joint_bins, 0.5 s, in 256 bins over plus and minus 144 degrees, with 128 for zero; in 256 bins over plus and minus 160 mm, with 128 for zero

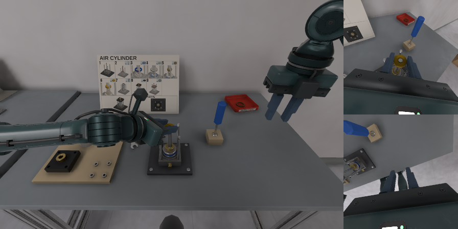R joints 102 58 -80 107 102 -107 -119, 420 -274 256, 0 0 -100, -17 -99 0, 28. L joints 79 44 -88 126 34 -46 -124, 469 9 175, 61 -62 -50, -71 -70 0, 34. Torso joints 356. Base. Head 0 38. Camera 116 0 496, 79 0 -62, 0 -100 0

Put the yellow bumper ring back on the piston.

128 128 128 128 128 128 128 65 120 127 126 125 118 131 130 0 128 128 128 128 128 128
